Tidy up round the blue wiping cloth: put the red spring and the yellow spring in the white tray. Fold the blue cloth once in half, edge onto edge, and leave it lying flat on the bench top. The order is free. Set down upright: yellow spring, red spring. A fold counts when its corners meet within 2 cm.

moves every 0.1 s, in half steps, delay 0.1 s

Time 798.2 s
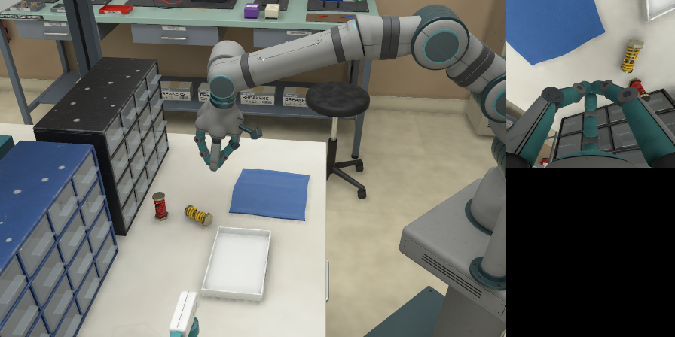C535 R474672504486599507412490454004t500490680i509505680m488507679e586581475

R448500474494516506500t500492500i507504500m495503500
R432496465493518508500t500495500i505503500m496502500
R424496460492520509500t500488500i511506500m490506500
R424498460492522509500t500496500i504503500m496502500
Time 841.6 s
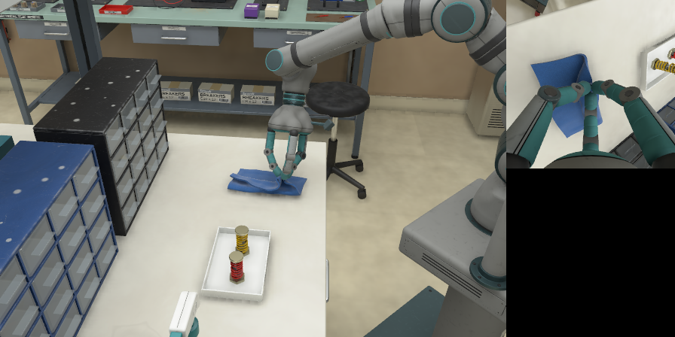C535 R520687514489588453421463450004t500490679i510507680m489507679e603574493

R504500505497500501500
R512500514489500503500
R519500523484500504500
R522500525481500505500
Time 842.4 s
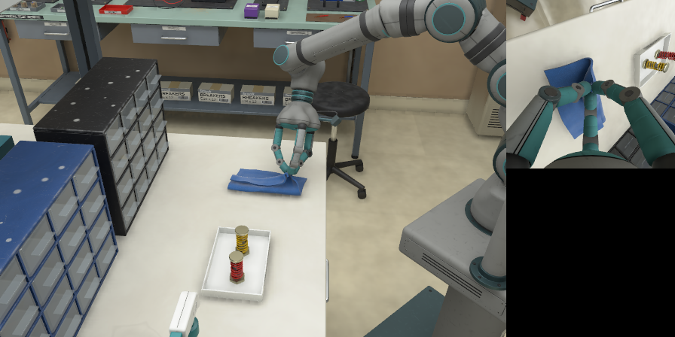C535 R525686519486580442423454456003t500490678i510507680m489506679e603577500

hold
R506500497
R513500494
R513500494
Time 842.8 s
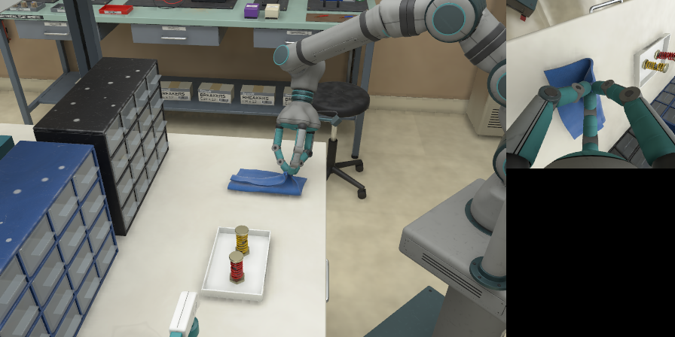C535 R526686519486580441423454456002t500490678i509507680m490505678e603577499

R510498494
R508500495
R503500499
hold
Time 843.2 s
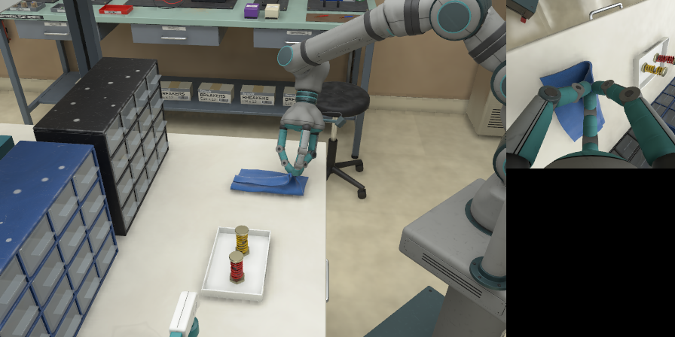C535 R528686517486580441423454456002t500490678i509507680m491504678e605575498

hold
hold
R501510505505500499500
R501520510511500497500
R503522511512500495500
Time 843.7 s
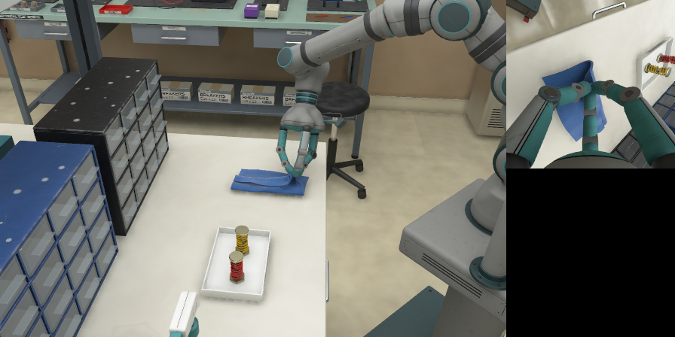C535 R528688518486582444423456455002t500490678i509507680m491504677e605575498

R503520511511500497500i480487485m517491488
R503512506508500498500t500507495i487491490m511495493
R501504503t500494498i502499496m497503498
Rt500485500i512505499m488508501
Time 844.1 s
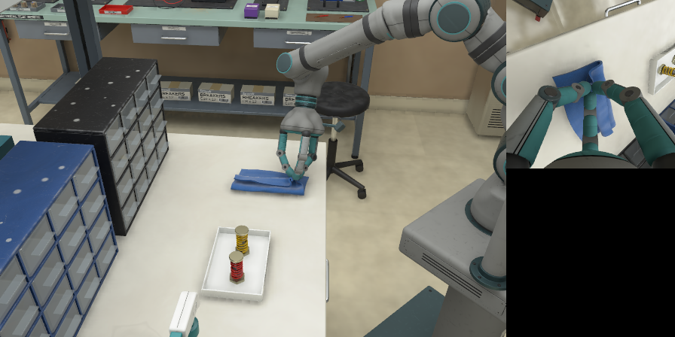C535 R529692521488585449422461452002t500490678i510507680m490504677e604576498

Rt500484501i513506500m486509502
Rt500488502i513507502m488508503
Rt500496501i506503501m495503501
Ri501501500
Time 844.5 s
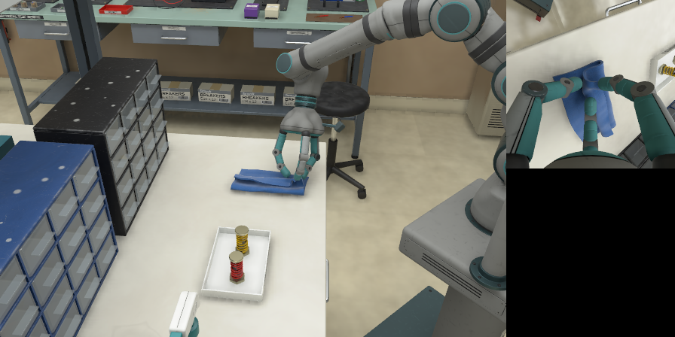C535 R529692521488586450422461452033t500473679i522513679m477513679e604576497

Rt500501500
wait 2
R501478498
R501456498t500496500i504502500m496502500
R492438498507500500500
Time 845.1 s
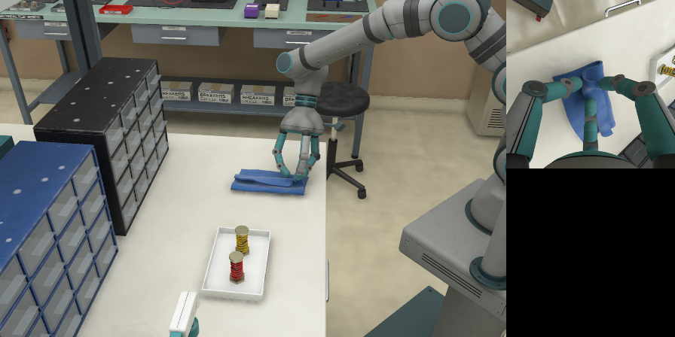C535 R529690520488585449422461452033t500474679i523513679m477513679e605575497

R483432497515500495500t500494500i505503500m495503500
R470432496525498494500t500488500i510506500m490506500
R461446496531498490500t500495500i505503500m495503500
R455458497534500490500t500486500i513507500m487508500
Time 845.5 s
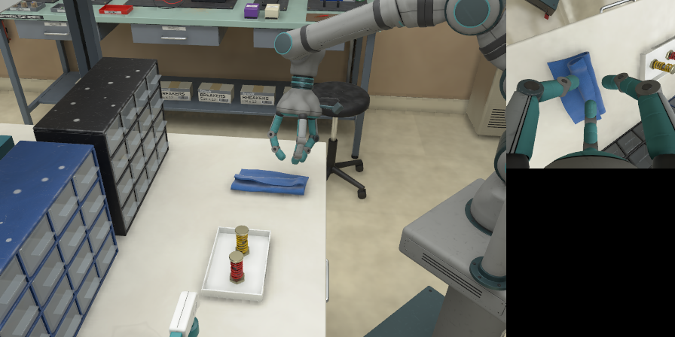C535 R525676520491591459421468447046t500467679i528516679m472516679e609570491

R457468498536500491500t500496500i505503500m495503500
R459472494536500491500t500484500i514508500m487508500
R463474492533500492500t500496500i504502500m496502500
R470480496526500495500t500485500i513507500m487507500
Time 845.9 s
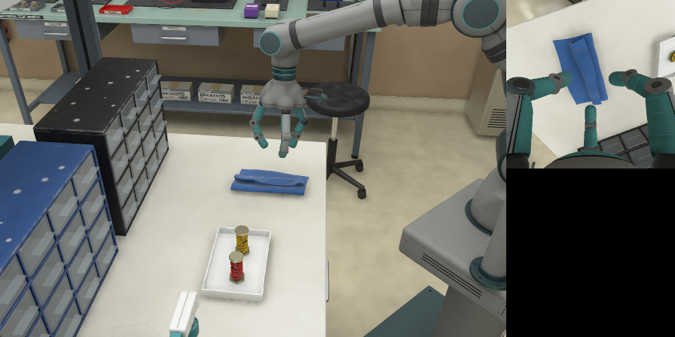C535 R516668520498599485419490442069t500455679i538522679m461522679e607568484

R477488500518500497500t500485500i514508500m486508500
R488494500510500499500
hold
R500500500
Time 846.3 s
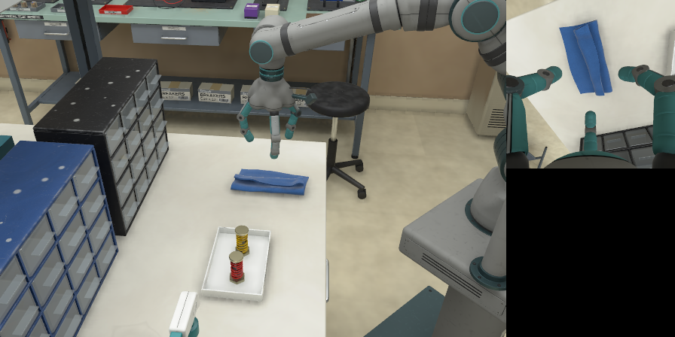C535 R511665520502600499419501441104t500438679i553531679m447531679e605569480

hold
R497504501500502500500t500505500i496498500m504498500
R484520504500508500500
R470540508500514500500t500510500i491495500m509495500
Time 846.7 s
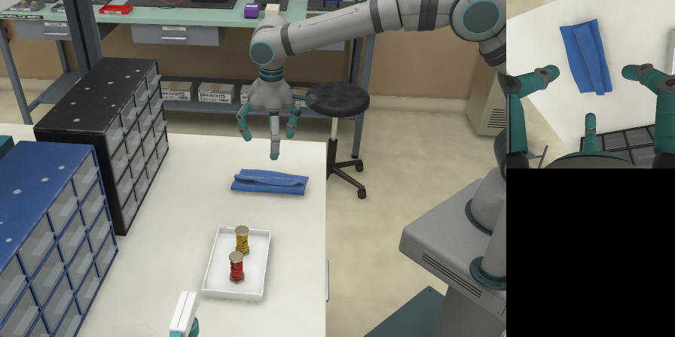C535 R510666520501600500419501442108t500436679i556532679m445532679e605569480

R457560510500522500500t500512500i490494500m510494500
R450566510500526500500t500512500i490494500m510494500
R456558507500522500500t500512500i489494500m510494500
R467542504502518501500t500503499i496498499m503498499
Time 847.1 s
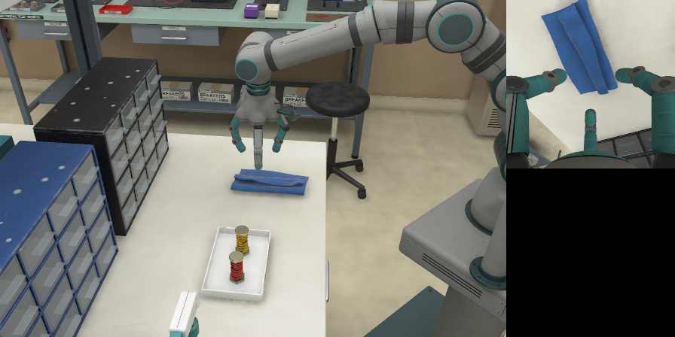C535 R503676521502600499412502453087t500448679i547527679m453527679e594577483

R481522500501510503500t500508497i490494497m510494497
Rt500503499i498499499m502499499
R499498502t500508498i491495498m508495498
Rt500499502i501500502m499500502
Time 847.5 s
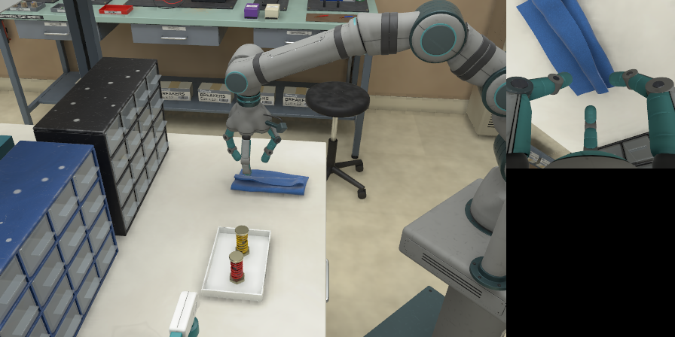C535 R496683522502600499407501462064t500458677i536521677m464521677e589581484

R500502500t500502500i495497500m505497500
R500514500t500497502i503502502m498502502
R501526503t500500501i500500501m500501500
R501534503t500498501i503502501m498502501
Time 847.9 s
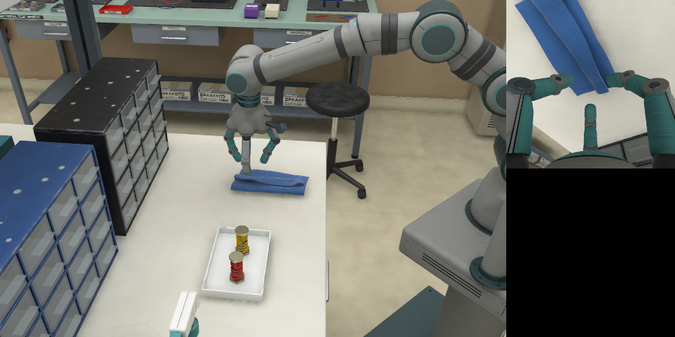C535 R496685522501600499407501462059t500460678i534519678m466519678e589581484

R500534500
R500530500
R497522501
R500514500
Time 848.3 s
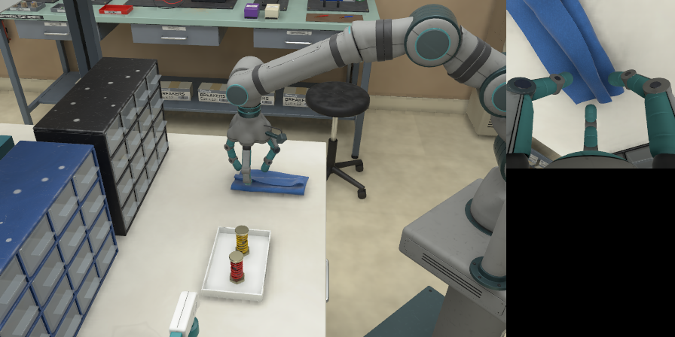C535 R497692522502600499407501462065t500458679i536521679m464521679e587584484

hold
hold
Rt500506500i495497500m504497500
hold
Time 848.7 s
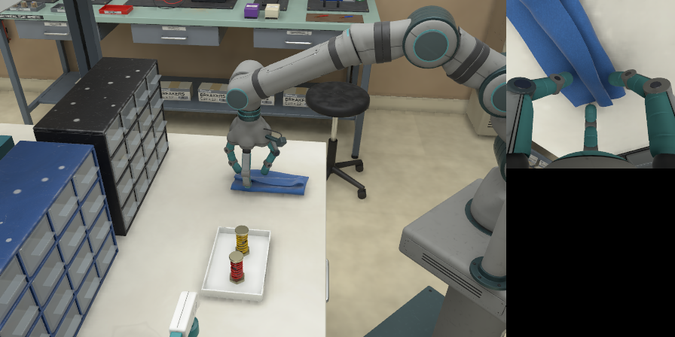C535 R496694522501600499407501462065t500458679i537521679m464521679e587584485

Rt500506500i495497500m504497500
Rt500506500i495497500m504498500
Ri496497500m504498500
Rt500502499i497498499m502499499
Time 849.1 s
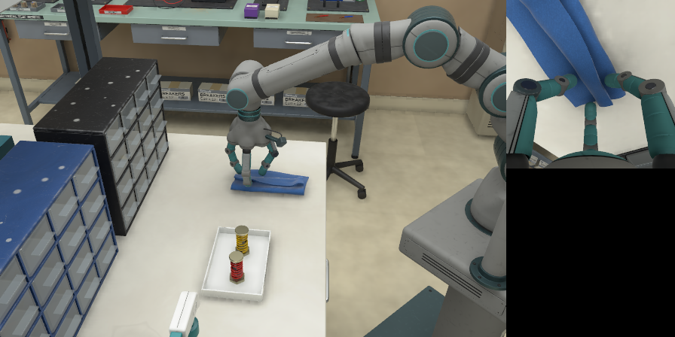C535 R496694522501600499407501462051t500466679i530518679m469518679e587584485

Rt500506498i492495497m508495497
Rt500505500i491495500m509495500
Rt500510501m508495501
Rt500503501i498499501m506497502
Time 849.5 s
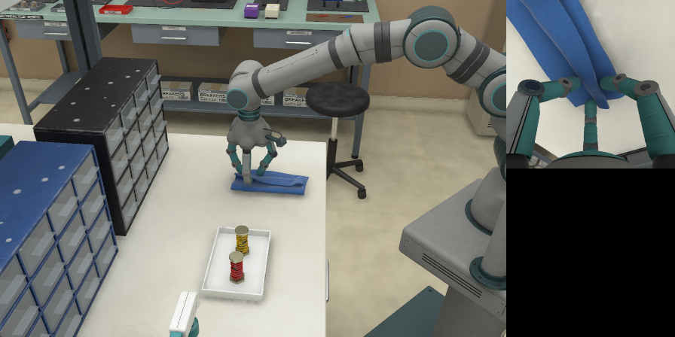C535 R496694522501600499407501462035t500472678i523513678m476514678e587584485

Rt500505500i497499500
Rt500505498i492496497m507496497
Rt500511495i485491493m513493492
Rt500513493i482490490m516491490
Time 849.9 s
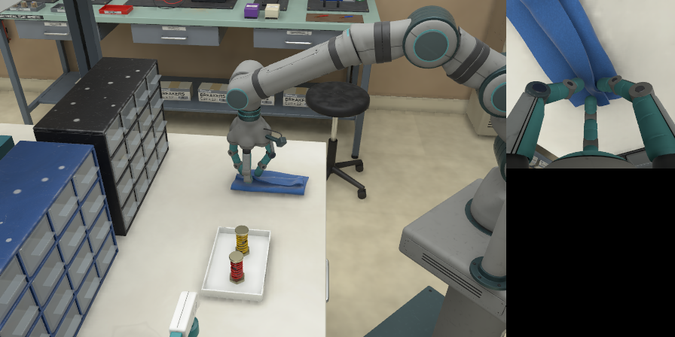C535 R496694522501600499407501462025t500478679i519511678m481511679e587584485

Rt500510495i487492492
Rt500507497i490495494m509495495
hold
Ri490495494m510495494
Rt500507497
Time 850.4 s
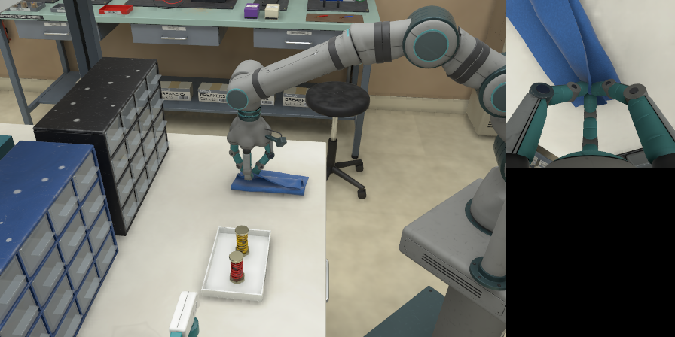C535 R496694522501600499407501462004t500487675i509505674m489505674e587584485

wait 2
R500480496493500500500i489494494m511495494
R502460492486500501500t500507496
R502450497480500502500
R503452499476500502500t500508496
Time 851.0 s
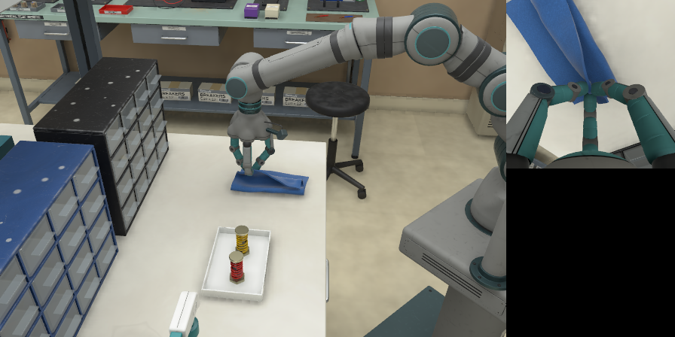C535 R497690521501600494407499462004t500487675i509505674m489505674e588583485

R502458504470500503500m512495493
R503468506465500505500i488494493
R505490515463500504500m512494493
R506510525463500504500t500508496
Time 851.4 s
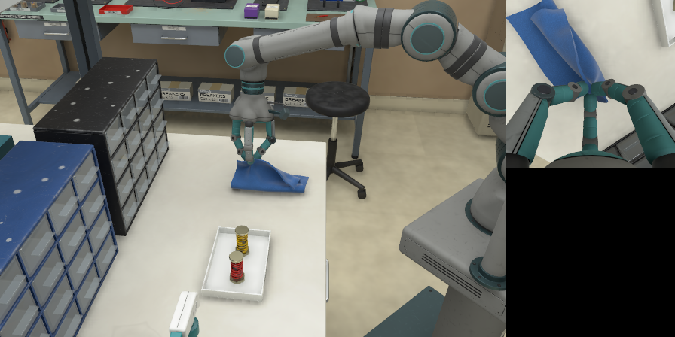C535 R497680521498596473408488464004t500487675i509505675m490505674e588583491

R508526530463500504500i488493492
R508532533462500505500
R510538531464500506500t500509496
R510540531465500505500i487493492
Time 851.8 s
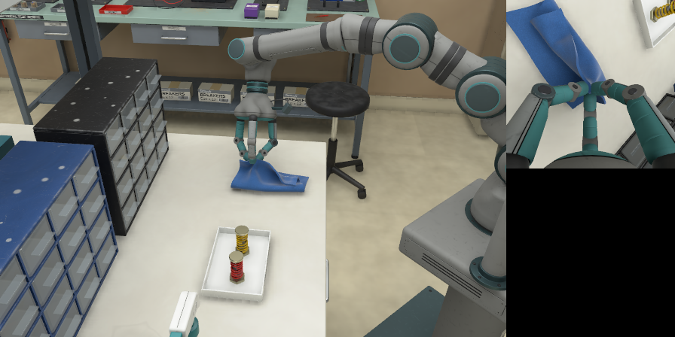C535 R499685528494583445408474470003t500487676i509505675m490505675e584593504

R508540526470500503500m512494493
R504536521476502502500t500509495m513494492
R502518513486502504500
R502508504495500501500i486492491m513493492
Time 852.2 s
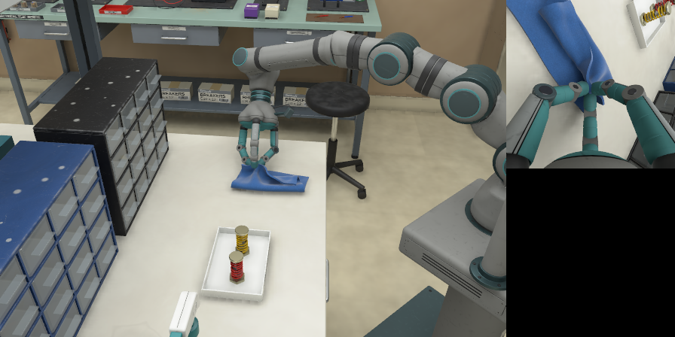C535 R500693533493570429409466476003t500488676i509505676m490505675e580608515

hold
hold
R500498500
R502502501t500510495
R501508503
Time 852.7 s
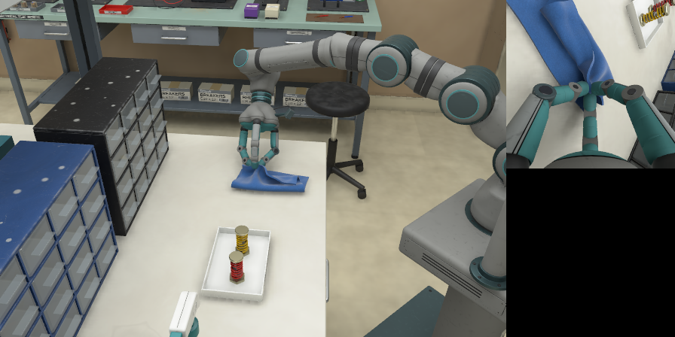C535 R500693533492569428409465476003t500488676i509505676m490505675e580610516

R500512504t500508496i488493492m512494493
Rt500501498i496498496m504499497
Rt500492501i507504501m494505501
Rt500489502i511507502m490507503
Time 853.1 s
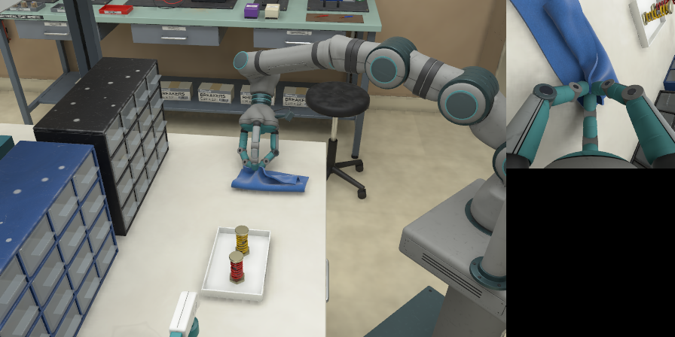C535 R500695534492569428409466476003t500488676i509505676m490505676e580611517

Rt500489503i512507503m489508504
Rt500494502i508505503m493504503
Rt500498501i503502501
hold
